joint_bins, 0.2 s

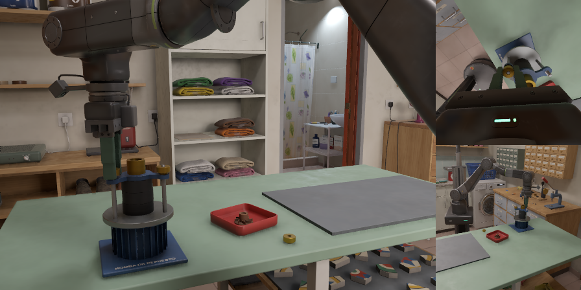R joints -59 53 38 0 89 149, 464 544 176, -1 0 -100, 100 1 -1, 24. Torso joints 430. Camera -165 350 318, 99 1 -16, 1 -100 -1

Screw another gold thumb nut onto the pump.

128 128 128 128 128 128 87 128
